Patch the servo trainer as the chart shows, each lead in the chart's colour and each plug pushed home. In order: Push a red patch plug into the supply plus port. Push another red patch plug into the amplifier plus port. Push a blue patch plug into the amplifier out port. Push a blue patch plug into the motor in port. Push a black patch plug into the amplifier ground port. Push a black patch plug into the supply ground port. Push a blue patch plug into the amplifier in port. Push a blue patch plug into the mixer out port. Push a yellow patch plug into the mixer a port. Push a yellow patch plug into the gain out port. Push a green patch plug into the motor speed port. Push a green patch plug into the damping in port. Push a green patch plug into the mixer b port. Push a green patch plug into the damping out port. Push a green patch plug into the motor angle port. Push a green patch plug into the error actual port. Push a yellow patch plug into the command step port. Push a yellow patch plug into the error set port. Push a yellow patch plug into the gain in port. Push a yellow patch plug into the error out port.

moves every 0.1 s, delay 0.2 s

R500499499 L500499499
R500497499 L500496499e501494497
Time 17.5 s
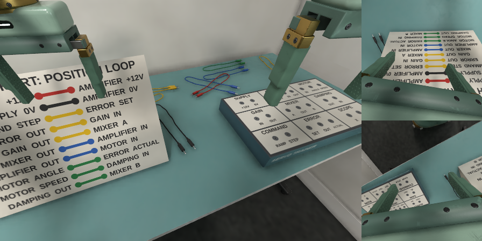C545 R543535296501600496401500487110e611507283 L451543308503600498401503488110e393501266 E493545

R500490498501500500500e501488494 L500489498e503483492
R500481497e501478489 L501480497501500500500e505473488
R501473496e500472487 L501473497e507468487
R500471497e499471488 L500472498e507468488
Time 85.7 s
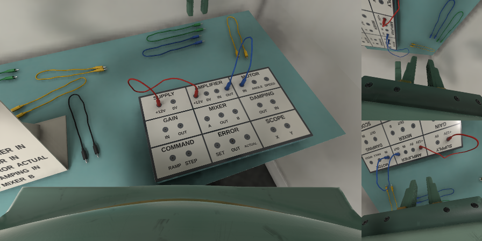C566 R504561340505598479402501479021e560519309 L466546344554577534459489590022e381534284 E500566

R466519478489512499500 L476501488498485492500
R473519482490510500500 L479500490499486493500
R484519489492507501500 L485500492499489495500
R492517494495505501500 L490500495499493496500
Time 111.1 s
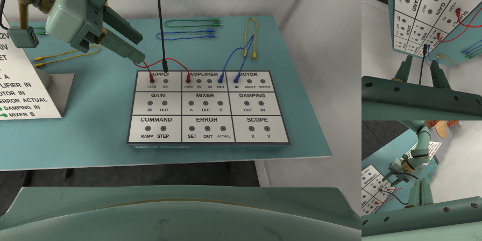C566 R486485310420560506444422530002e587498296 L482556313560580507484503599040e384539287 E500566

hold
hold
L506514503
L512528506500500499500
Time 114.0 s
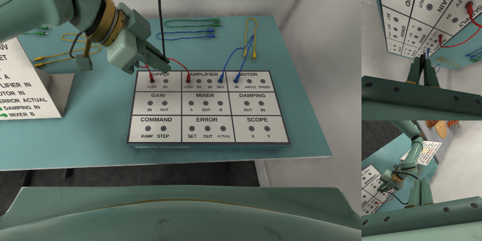C566 R486485310420560506444423530002e588498296 L493572318561579508484502599011e393550294 E500566

R521519541494513497500 L518500513500486500500
R522519544493514497500 L518499515500485501500
R521520544493515498500 L518499515500484501500
R521521544493516498500 L518500514500484501500
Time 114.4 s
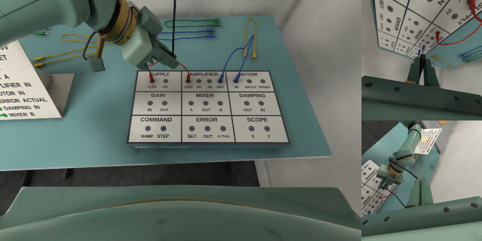C566 R494493326424564514448428545002e592502297 L500572322558579517468503595011e400548299 E500566

R521522544493516498500 L518501514500484500500
R521523543493516499500 L517502514500484500500
R521524542493516500500 L517504514500483501500
R520523541492516500500 L517505514500483501500
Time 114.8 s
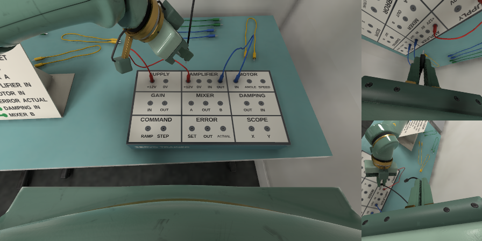C566 R504504347431568524460436565002e594505297 L508573330551580531444503583011e410546304 E500566

R520523540492516501500 L516508513500483501500
R518526537492516502500 L515513512500483500500
R516532533493516502500 L515517511500484500500
R510539525494515502500 L510526508499487500500
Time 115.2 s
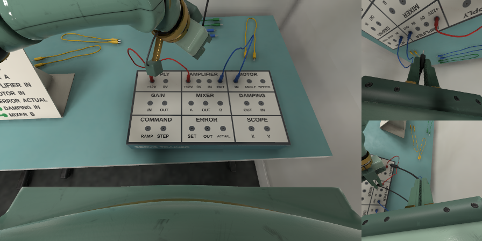C566 R513513362436570530475443578002e593509299 L514576335542581541428503569011e422544309 E500566

R505544518494514502500 L503534505499489500500
R502543513494513503500 L499537502500492500500
R501538510495511503500 L498534500500495500500
R501531506497508502500 L500528499
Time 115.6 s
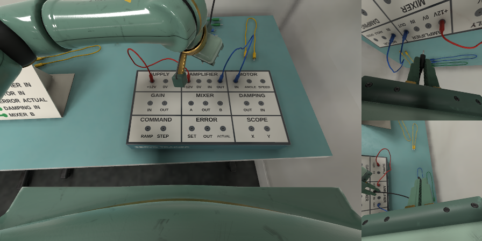C566 R517531372441572536494451587002e595517301 L517588338533582547416503554011e428551309 E500566

R499523502498506502500 L500520499
R499512500 L500510499
hold
R500499499500500500500 L500500499
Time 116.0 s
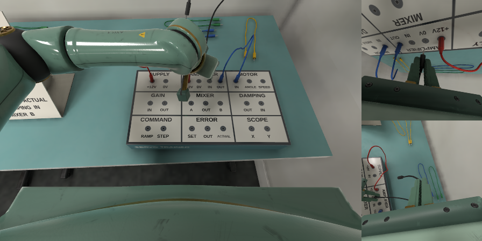C566 R517543374442572540506455589002e596522301 L517599338532582548415503552011e428557307 E500566

hold
hold
hold
hold
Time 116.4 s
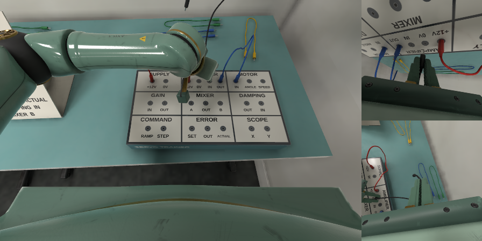C566 R517543375442572540506456589002e596522301 L517599338532582548415503552011e428557307 E500566

hold
hold
hold
hold
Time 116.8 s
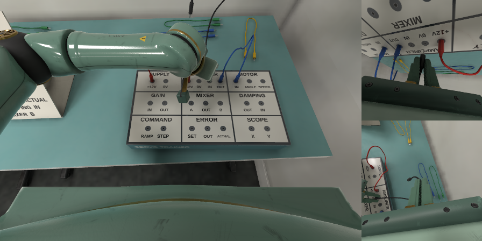C566 R517543375442572540506456589002e596522301 L517599338532582548415503552011e428557307 E500566

hold
hold
hold
hold
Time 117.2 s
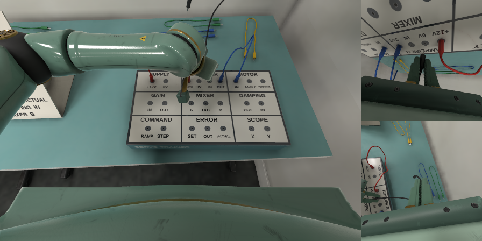C566 R517543374442572540506455589002e596522301 L517599338532582548415503552011e428557307 E500566

hold
hold
L499503498
L498507496
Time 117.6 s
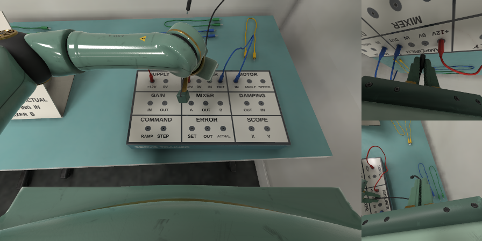C566 R517543374442572540506455589002e596522301 L517599338532582548415503552011e428557307 E500566

L499509495
L500508497
L500509498
L499510499
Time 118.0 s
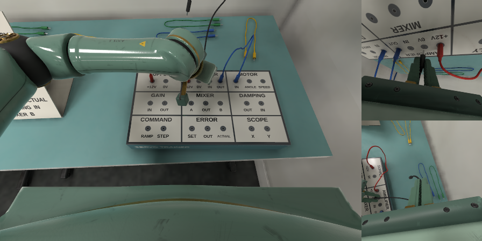C566 R517543374442572540506456589002e596522301 L517602337532582548415503552011e428559306 E500566

L499511500
L498515500
L499517500
L499518500
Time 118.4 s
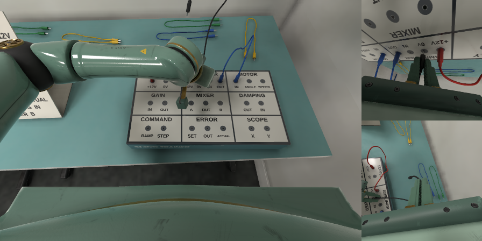C566 R517543375442571540506455589002e597522302 L517604338533580550415503552011e427561306 E500566

hold
hold
hold
L500510500
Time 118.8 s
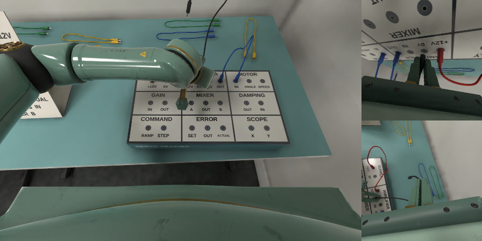C566 R517543375442572540506455589002e597522302 L517604338534580550415503552011e427561306 E500566

L500502500
L500495500
L499489499
L500488499
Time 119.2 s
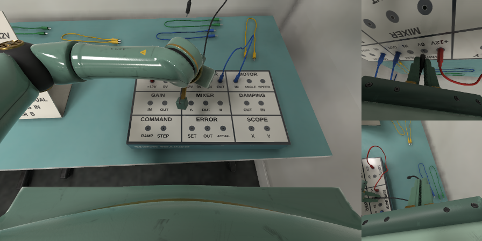C566 R517544374442572539506456589002e596522301 L517604337532581548415503552011e428560306 E500566

hold
hold
hold
hold
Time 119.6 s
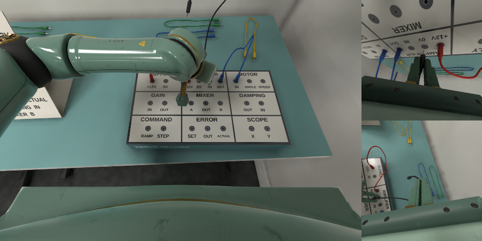C566 R517543374442572540506455589002e596522301 L517601337532582548415503552011e428558307 E500566

L500502501499500501500
L500504503498500502500
L501506503498500501500
L500506501
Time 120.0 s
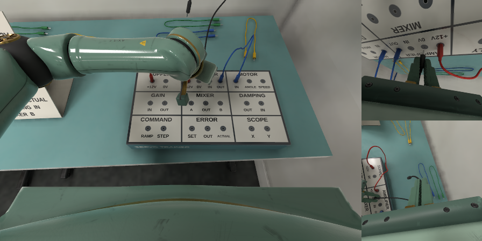C566 R517543374442572540506455589002e596522301 L517602338531583547415503552011e429558307 E500566

L500506499
L500506499
L500507499
L500507500
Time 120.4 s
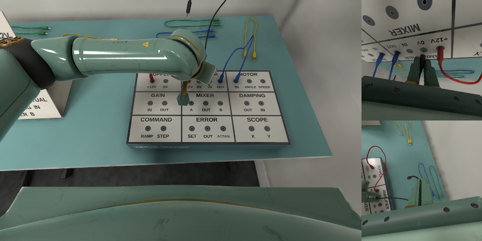C566 R517543374442572540506455589002e596522301 L517605338531583546415503552011e429560306 E500566

hold
L501503500
hold
hold
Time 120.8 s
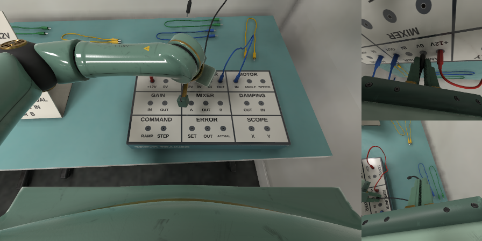C566 R517543375442572540506455589002e597522301 L517606338531583546415503552011e429561306 E500566

L500505500
L500508500
L500509500
L500510500
hold
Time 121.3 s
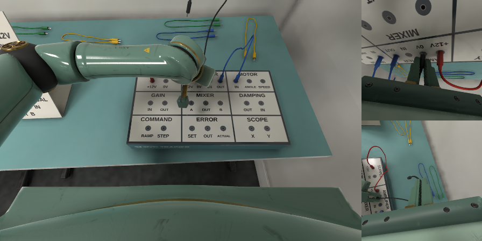C566 R517543375442572540506455589002e597522301 L517607338531583547415503552011e429562306 E500566

hold
L501504501499500501515
L500503501499500501510
L501501501
hold
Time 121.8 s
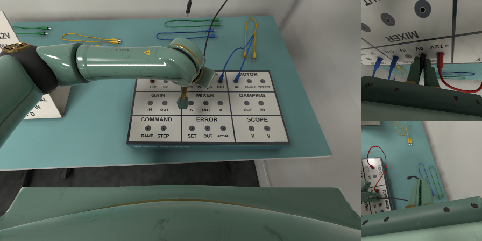C566 R517543375442572540506455589002e597522301 L517608338531583546415502552022e429562306 E500566

L500498499
hold
R500500500
hold
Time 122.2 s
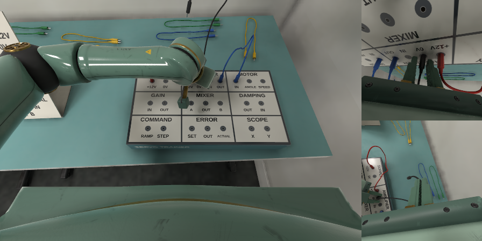C566 R517543374442572540506455589002e596522301 L517608338530583546415502552021e429562306 E500566

hold
L497489494
L493478488
L490466483e490478506
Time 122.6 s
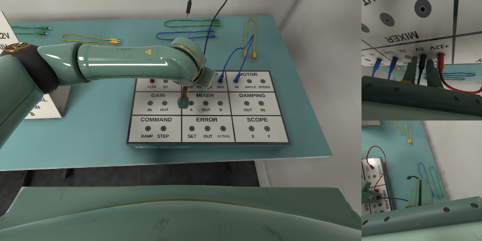C566 R517543375442572540506455589002e596522301 L517608338530583546415502552021e429561306 E500566

L489459480500499500500
L491454483
L493452488500498500500
L494453499500497500500
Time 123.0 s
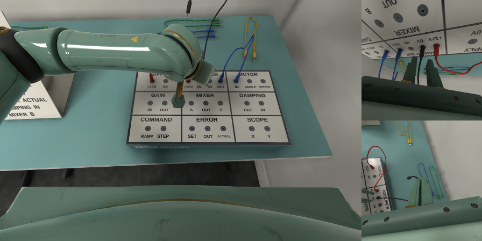C566 R517543374442572540506456589002e596521301 L513593331531583547414503551021e425551308 E500566

L494454511500496500500
L491461525501495500500
L488468535502494499500
L486472541502494499500
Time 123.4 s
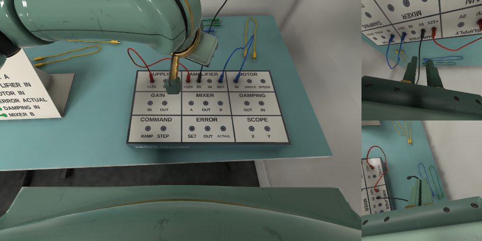C566 R517543374442572540506455589002e596521301 L510574333529582549412503548021e424538310 E500566

L486473542502494499500
L488477540502495499500
L491483535502496499500
L497490528501497500500
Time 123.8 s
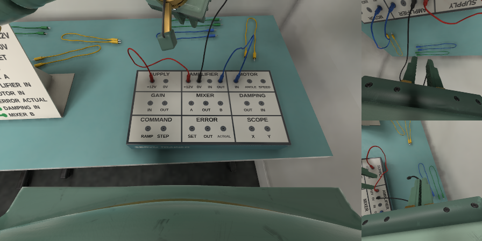C566 R517543374442572540506455589002e596522301 L504561352525581553408503539021e422533309 E500566

L502494521501498500500
L503497511
hold
hold
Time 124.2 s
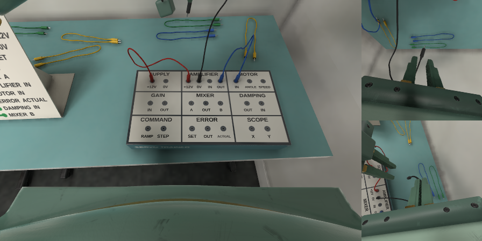C566 R517543374442572540506456589002e596521301 L504558361524580554407503536021e425533310 E500566

hold
hold
hold
L502513507499499502519
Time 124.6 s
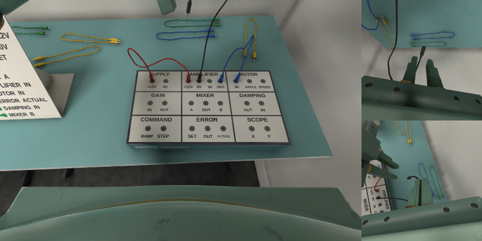C566 R517543374442572540506455589002e596521301 L504558361524580555407503536021e425533310 E500566

L505526516499499505500
L507531523498500506500
L507526525499500505500
L506519521
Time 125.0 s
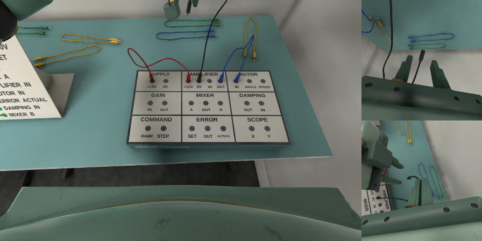C566 R517543374443572540506456589002e596521301 L505567367519583553407498536040e430537311 E500566

L505511515500500501500
L503504508
hold
hold
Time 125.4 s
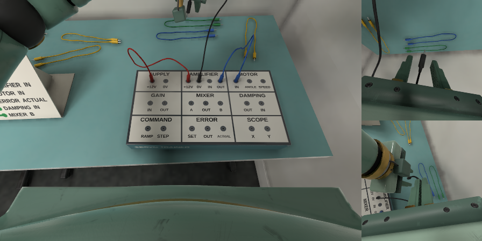C566 R517543374442572540506455589002e596521301 L508573374517584552407497536040e436539311 E500566

hold
L499499499500500500460
hold
L500499500
hold
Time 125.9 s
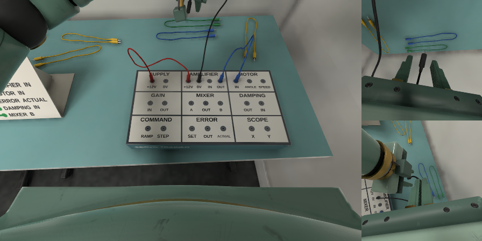C566 R517543374442572540506456589002e596521301 L508573374517583552407497536011e436539311 E500566

hold
hold
R493507496499496499500 L495499489501500500500
R487516492499491498500 L490498477501500499500
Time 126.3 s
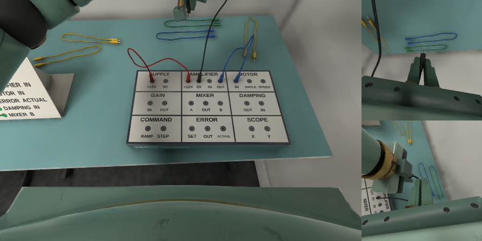C566 R517543374442572539506456589002e596522301 L508573374517583553407496536010e436539311 E500566

R480525486498487497500 L485499468501500498500
R476531481497484496500 L482501463501500498500
R474533478498483495500 L480502461501500498500
R473532477498482495500 L479502460501500498500
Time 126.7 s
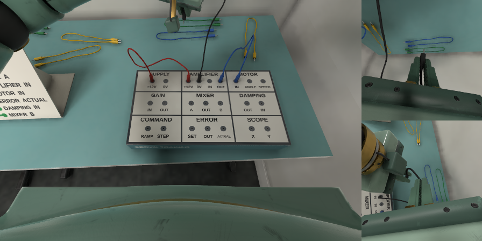C566 R510553370440575527489458590002e593526303 L502572362519582555407498536010e425540310 E500566

R473532476498482494500 L479505460501500498500
R475533477498482494500 L480509462500500498500
R478536480499483495500 L482516466500500498500
R481541484499483495500 L485522471501500498500
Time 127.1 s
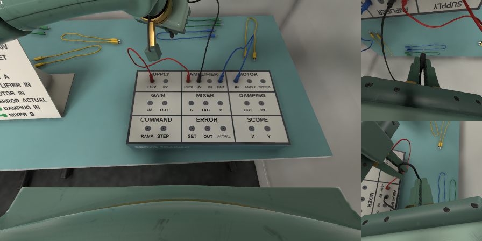C566 R498567360441580510463462585002e585532307 L493575347522580556407500536010e412542306 E500566

R487546494499484495500 L490530481
R493549503500485495500 L495534492
R497549506500486496500 L499536497500500499500
R498544505500488496500 L499533499
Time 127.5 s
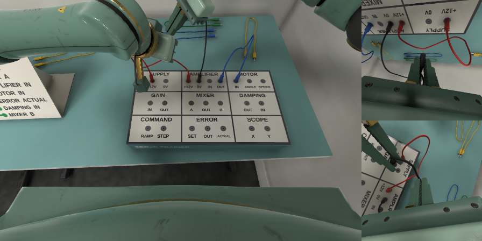C566 R492586357446584495441467574002e575542309 L489586338523579557407502536010e406550302 E500566

R500533503501490496500 L498526498
R501523502501493497500 L498519498
R502511501501496498500 L499510498
L500503499
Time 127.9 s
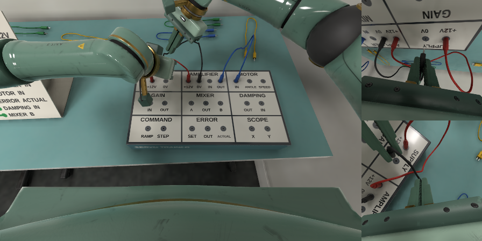C566 R491601359452587487429470563002e567549309 L488598338524579557407503536010e405558299 E500566

hold
hold
R500500500
hold
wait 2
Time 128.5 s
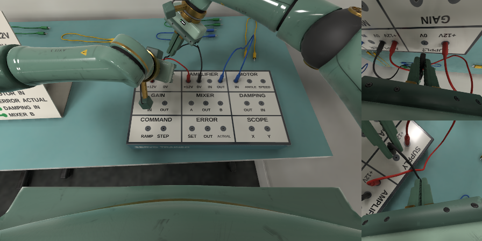C566 R491602359453587487428470562002e566549309 L488599338524579557407503536010e405558299 E500566

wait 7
L501503500501500500500
L502507501502500500500
L501509501502500499500
L500508500
L500509499
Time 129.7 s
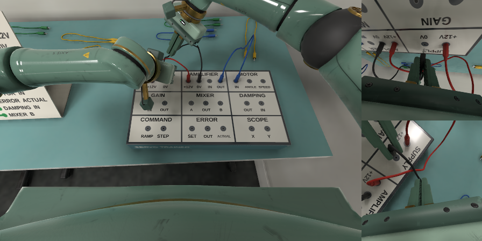C566 R491602359453587487428470562002e566549309 L489601338524578558407502536010e405560298 E500566

L500509500
L500510500
L499511499
L499510499
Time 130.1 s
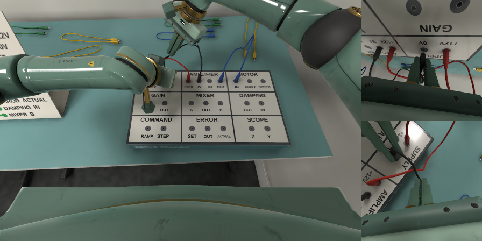C566 R491602359453587487428470562002e566549309 L489605339525577559407503536010e405563297 E500566

L500509500
L500507500499500501500
hold
hold
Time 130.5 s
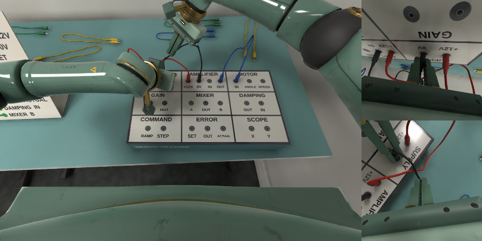C566 R491602359453587487428470562002e566549309 L489607339525577559407502536010e405564297 E500566

R500500500500500500520 L500504500499500500514
L500502500499500500511
hold
hold
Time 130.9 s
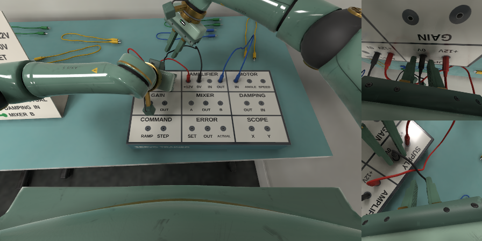C566 R491602359453587487428470563022e566549309 L489608339525577559407503536021e405564296 E500566

hold
hold
hold
hold
